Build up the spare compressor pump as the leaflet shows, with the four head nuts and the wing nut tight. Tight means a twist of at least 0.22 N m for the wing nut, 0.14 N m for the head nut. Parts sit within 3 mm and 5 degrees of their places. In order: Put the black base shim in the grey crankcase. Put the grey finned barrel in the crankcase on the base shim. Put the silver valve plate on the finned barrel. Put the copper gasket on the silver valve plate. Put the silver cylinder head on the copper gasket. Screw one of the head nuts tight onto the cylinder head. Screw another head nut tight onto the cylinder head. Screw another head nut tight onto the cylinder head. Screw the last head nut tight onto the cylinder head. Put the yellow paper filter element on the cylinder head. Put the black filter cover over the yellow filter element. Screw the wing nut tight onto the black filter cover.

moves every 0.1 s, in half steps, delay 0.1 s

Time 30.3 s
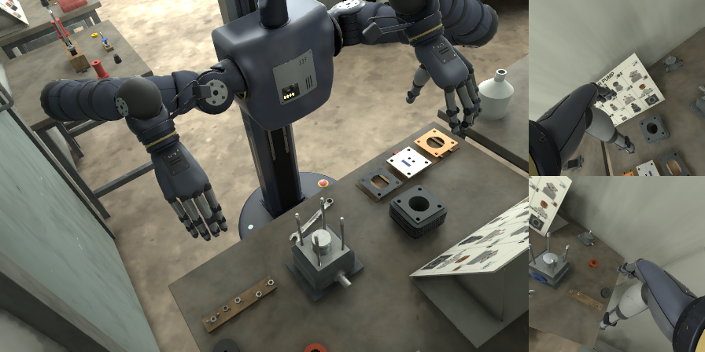C548 R451644360500600500552500415096t515488623i521606624m504606625r487607622l472604602e373618423 L562637398500600500448500585096t515512623i521394624m504394625r487393622l472396602e601633462

hold
L499504503
L497512507e506500508
L495526513e514498517
L489538520e519500524
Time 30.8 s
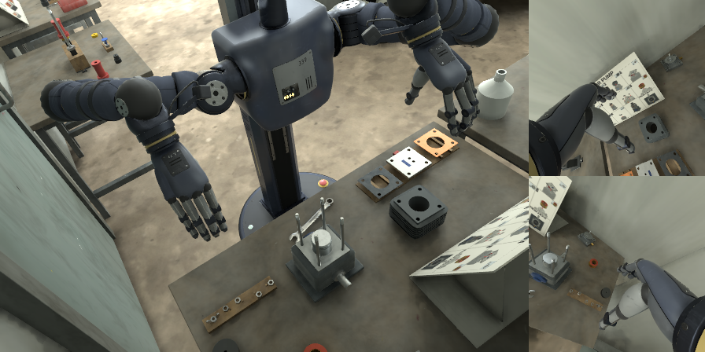C548 R451644360500600500552500415096t515488623i521606624m504606625r487607622l472604602e373618423 L562639399500600500448500585096t515512623i521394624m504394625r487393622l472396602e602633463

L488552525e522500528
L489562527e524498535
L489566530e522490538
L486566532e520488535
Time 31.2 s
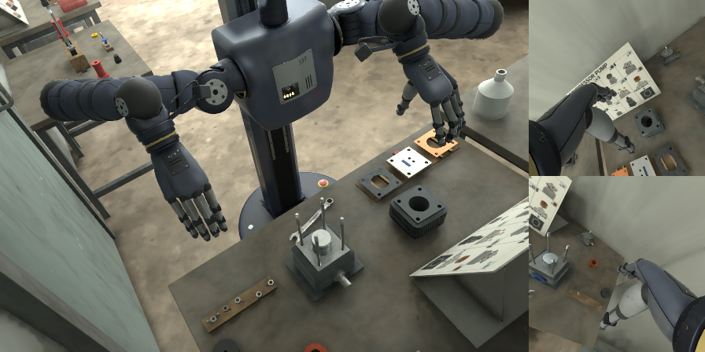C548 R451644360500600500552500415096t515488623i521606624m504606625r487607622l472604602e373618423 L559651404500600500448500585096t515512623i521394624m504394625r487393622l472396602e607632469

L484564533e513486530
L482566534
L483568531
L484570530e507528503
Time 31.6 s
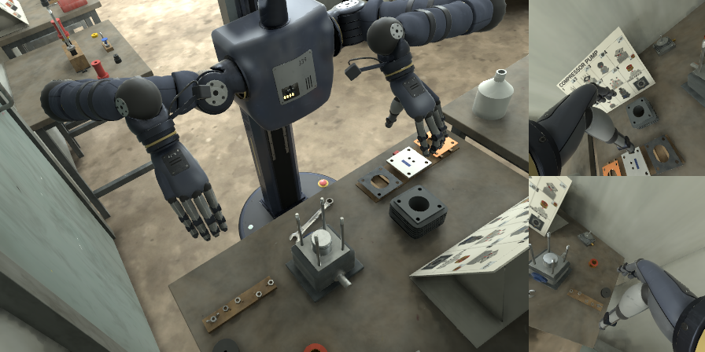C548 R451644360500600500552500415096t515488623i521606624m504606625r487607622l472604602e373618423 L555665412500600500448500585096t515512623i521394624m504394625r487393622l472396602e610631475

L483572531
L481572533
L481570533500498500500
L484568533
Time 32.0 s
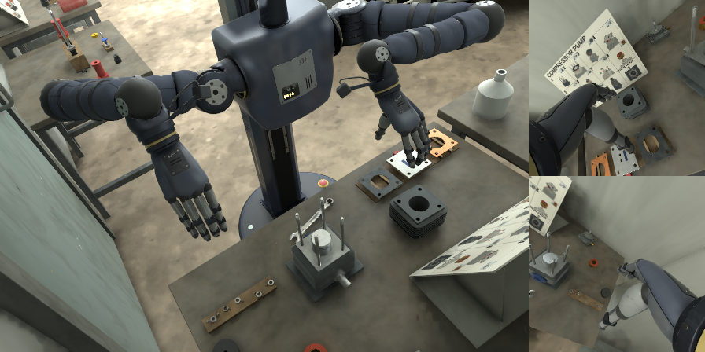C548 R451644360500600500552500415096t515488623i521606624m504606625r487607622l472604602e373618422 L552681419500600500448500585096t515512623i521394624m504394625r487393622l472396602e611639475

L484566533
L486566532e501534497
L488562528
L490552524
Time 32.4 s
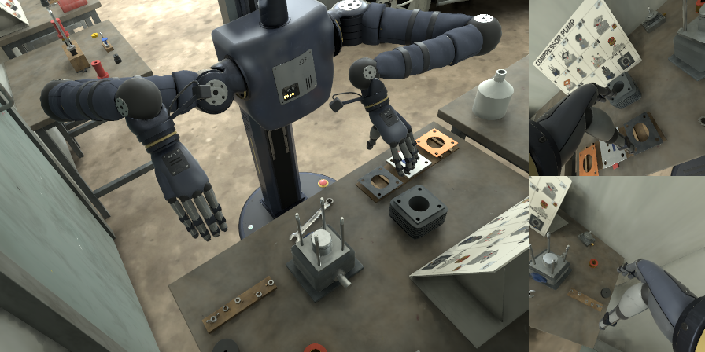C548 R451644360500600500552500415096t515488623i521606624m504606625r487607622l472604602e373618423 L548696426500600500447500585096t515512623i521394624m504394625r487393622l472396602e611647474

L491540518
L492530513
L494518509
hold
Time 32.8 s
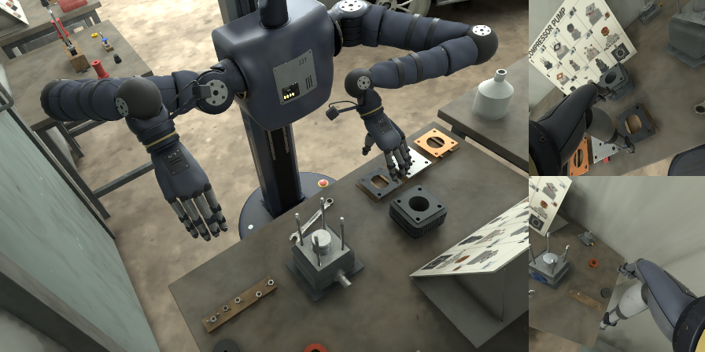C548 R451644360500600500552500415096t515488623i521606624m504606625r487607622l472604602e373618423 L546704429500600500447500585096t515512623i521394624m504394625r487393622l472396602e611653474

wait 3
L500502500
L501508502
L501514502
L498518501
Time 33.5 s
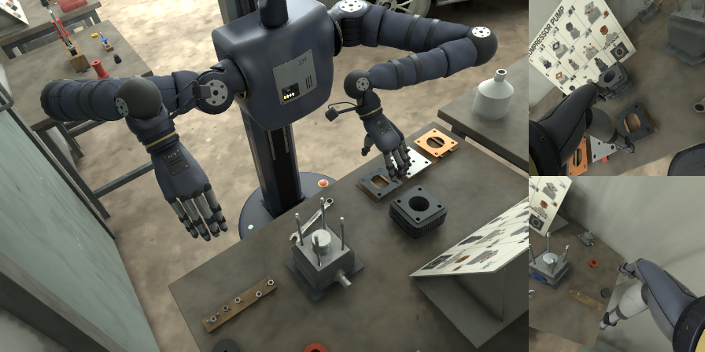C548 R451644360500600500552500415096t515488623i521606624m504606625r487607622l472604602e373618423 L546705430500600500447500585096t515512623i521394624m504394625r487393622l472396602e611654474

L498524501
L499528503e498510501
L501528502
L502526503
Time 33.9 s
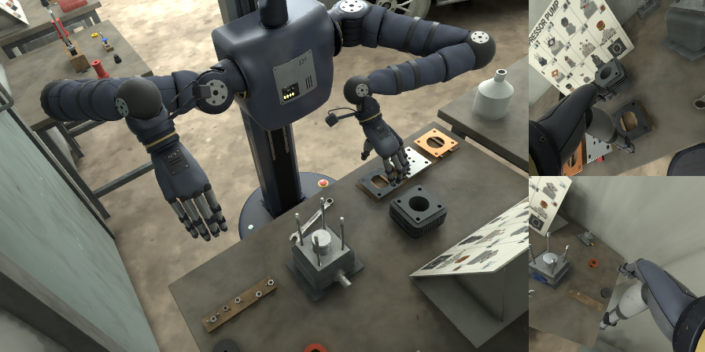C548 R451644360500600500552500415096t515488623i521606624m504606625r487607622l472604602e373618423 L546710430500600500447500585096t515512623i521394624m504394625r487393622l472396602e611657474

L502526503
L501526502
L501528502
L501526502
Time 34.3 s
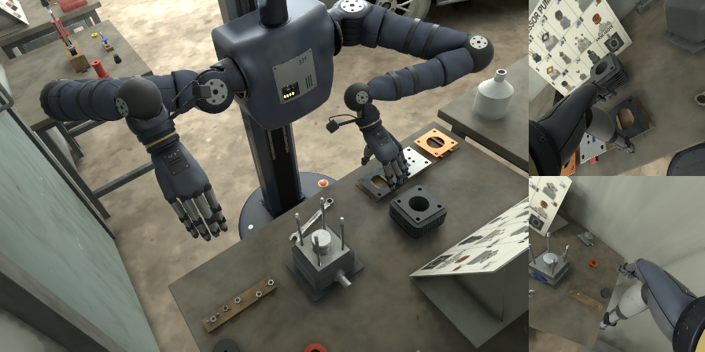C548 R451644360500600500552500415096t515488623i521606624m504606625r487607622l472604602e373618422 L547716430500600500447500585096t515512623i521394624m504394625r487393622l472396602e611660475

L499524503
L499520503
L498514501
L497508499
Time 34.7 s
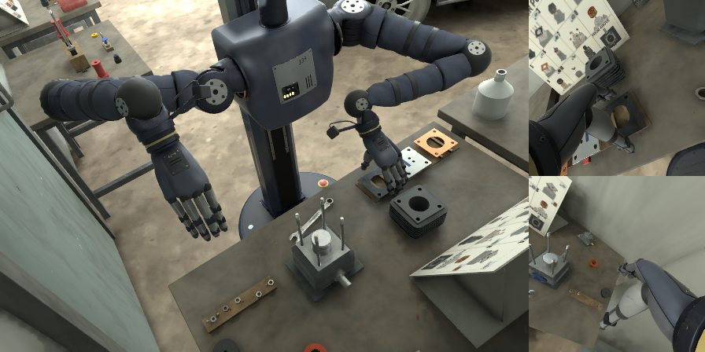C548 R451644360500600500552500415096t515488623i521606624m504606625r487607622l472604602e373618422 L547721431500600500447500585096t515512623i521394624m504394625r487393622l472396602e610664476

hold
L500502500
hold
hold
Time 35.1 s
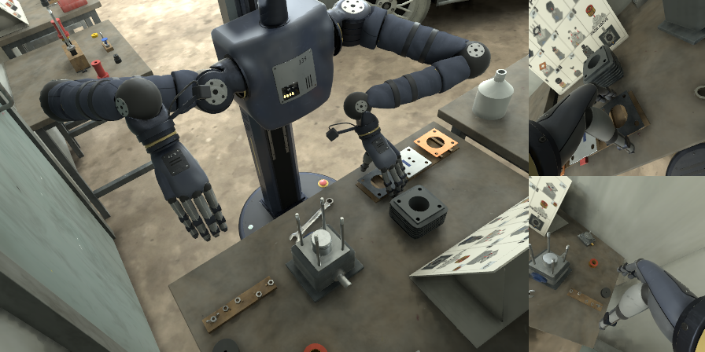C548 R451644360500600500552500415096t515488623i521606624m504606625r487607622l472604602e373618422 L546722431500600500447500585096t515512623i521394624m504394625r487393622l472396602e610665475

Lt500496501i500504501m500504500r500504500l500503502
Lm500505500r500505500
Lt500496501i500507501m500505500r500505500l500503502
Lt500494500i500506500m500505500r500505500l500504502
Lt500494500i500505500m500505500r500505500
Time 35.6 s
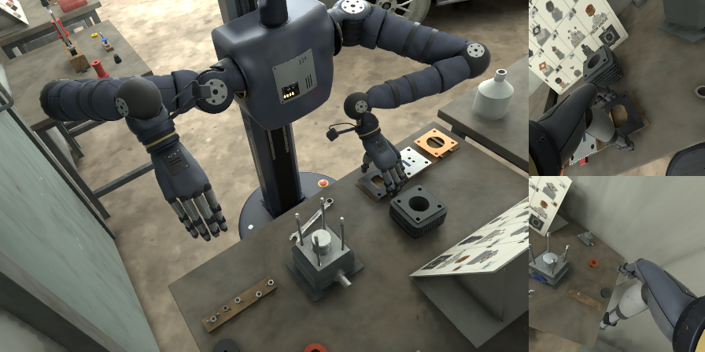C548 R451644360500600500552500415096t515488623i521606624m504606625r487607622l472604602e373618422 L546722431500600500447500585094t515508624i521399625m504399625r488398622l472399604e610665475

Lt500495500i500502500m500505500r500505500l500503501
Lt500501500i500499500m500505500r500505500
Lt500496501i500502500m500501500r500506500l501504502
Lt500490501i500505500r500501500
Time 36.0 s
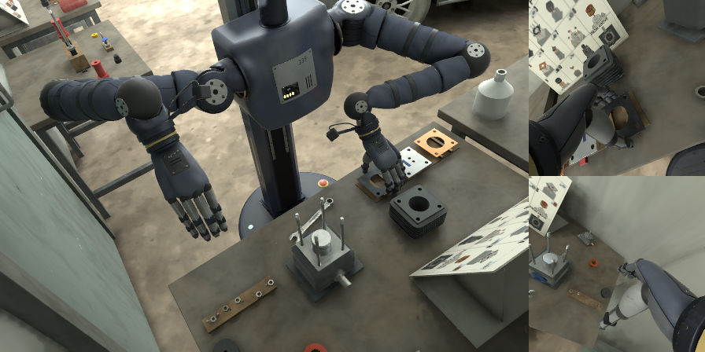C548 R451644360500600500552500415096t515488623i521606624m504606625r487607622l472604602e373618422 L546722431500600500447500585087t516505624i521403625m504404625r488404621l472403606e610665475

Lt500485501i500506501m500501500r500501500l500504502
Lt499487501i500506501m500503500r500501500l500502501
Li500507501m500504500
Li500508501m500505500r500503501
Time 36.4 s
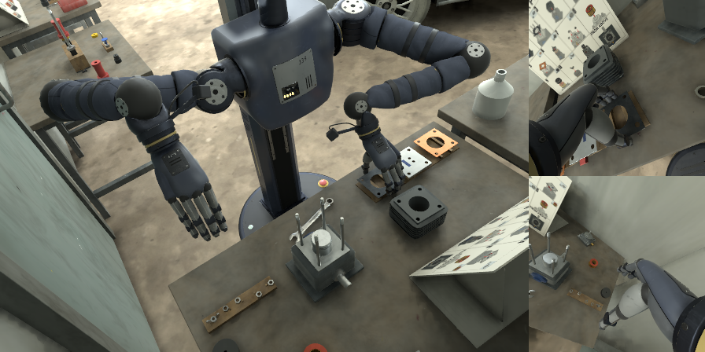C548 R451644360500600500552500415096t515488623i521606624m504606625r487607622l472604602e373618422 L546722431500600500447500585084t516501624i521403625m504402625r487404621l472407608e610665475

hold
hold
Lr500501500
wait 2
L500490500
L500476500e503482493
L500460500
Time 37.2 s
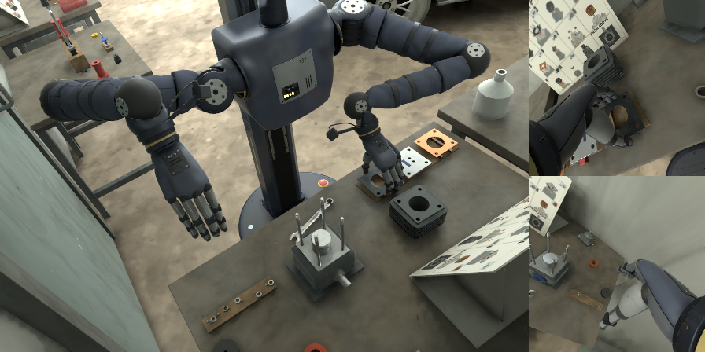C548 R451644360500600500552500415096t515488623i521606624m504606625r487607622l472604602e373618422 L546722431500600500447500585084t515502624i521403625m504403625r487404621l472407608e610664475

L501446502
L502434503
L501428504e502454496
L496426501
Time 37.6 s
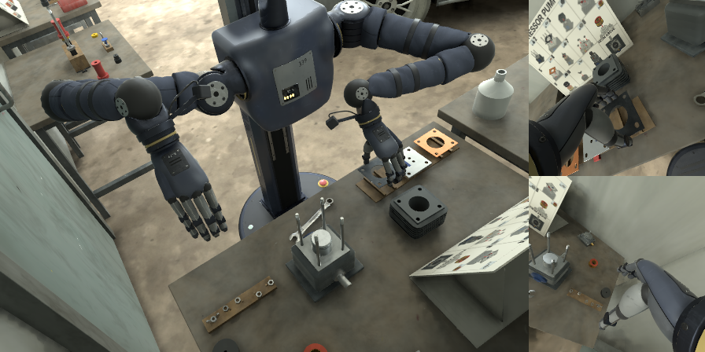C548 R451644360500600500552500415096t515488623i521606624m504606625r487607622l472604602e373618423 L546711431500600500447500585084t515502624i521403625m504403625r487404621l472407608e611658475

L491430494e493438483
L482436481e483418473
L473440465e473410465
L466444458
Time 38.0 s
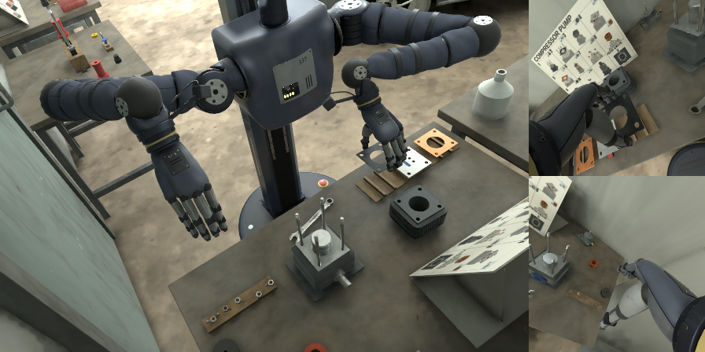C548 R451644360500600500552500415096t515488623i521606624m504606625r487607622l472604602e373618422 L544695429500600500447500585083t515502624i521404625m504403625r487404621l472407608e609644471

L463444453e463452460
L464444455e461450464
L465446456e459438472
L465446456t501489501i499507501r500502500
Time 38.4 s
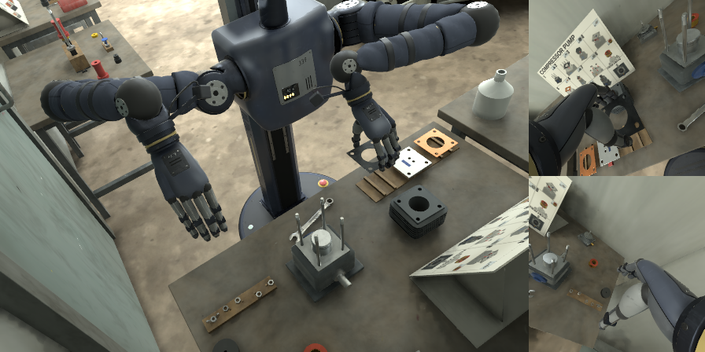C548 R451644360500600500552500415096t515488623i521606624m504606625r487607622l472604602e373618423 L537683420500600500447500585083t515502624i521404625m504403625r487404621l472407608e601631462

L465448456
L465448453e460468474
L464448452
L463454450r500502500
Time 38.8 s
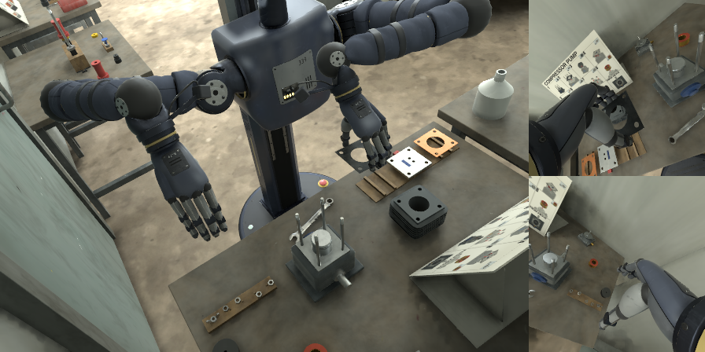C548 R451644360500600500552500415096t515488623i521606624m504606625r487607622l472604602e373618422 L529672410500600500447500585083t515502624i520403625m504403625r487406621l472407608e592621457

L464464447
L461480444t500492500i501505500m500502500l500503501
L459490441t499494500i501504500m500503500r500502500l500504501
L511502516500500500500t499501499i501502499m500505500r500505500l500504501
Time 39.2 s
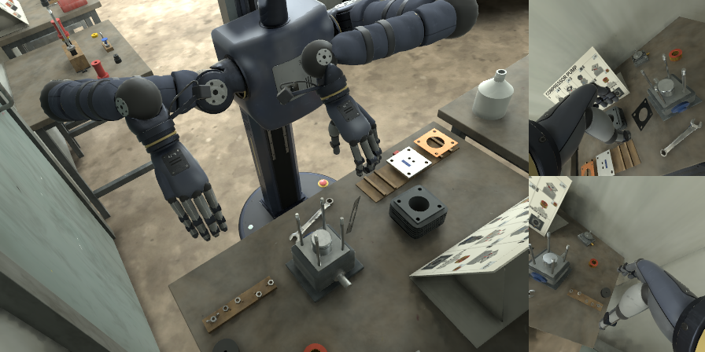C548 R451644360500600500552500415096t515488623i521606624m504606625r487607622l472604602e373618422 L521664398500600500447500585066t516490625i520411626m504407625r488408621l472408608e582618450

L530506543t499500499i500503499m500505500r500505500l500506500
Lt500499499i500504499m500505500r500505500l500506500
Lt500497500i500506500m500505500r500505500l500505500
Lt500496500i500506500m500505500r500505500l500505500
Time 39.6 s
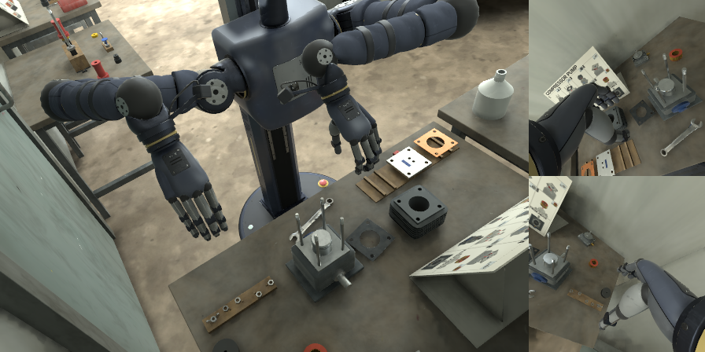C548 R452643361500600500552500415096t515488623i521606624m504606625r487607622l472604602e373618422 L522664400500600500447500585059t515488624i521416625m504413625r488413621l473416609e584618451

Lt500496500i500505500m500505500r500505500l500505500
Li500505500m500505500r500505500l500505500
Lt500497500i500505500m500505500r500505500l500505500
Lt500497500i500504500m500505500r500505500l500505500
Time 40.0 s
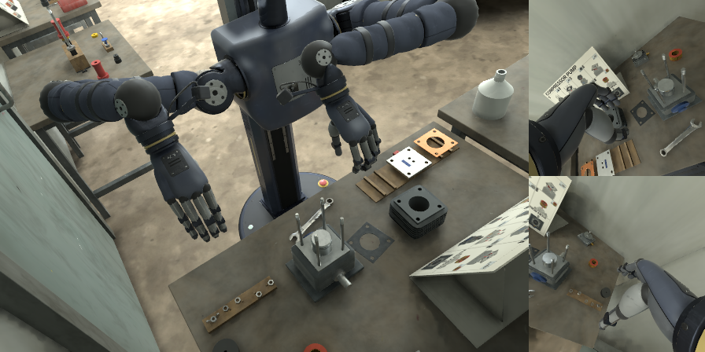C548 R451644360500600500552500415096t515488623i521606624m504606625r487607622l472604602e373618422 L522664400500600500447500585048t515484624i521422625m504420625r488420621l472422609e584618451

Lt500496500i500504500m500505500r500505500l500505500
Lt500496500i500504500m500505500r500505500l500505500
Lt500496500i500504500m500505500r500505500l500505500
Lt500496500i500504500m500505500r500505500l500505500
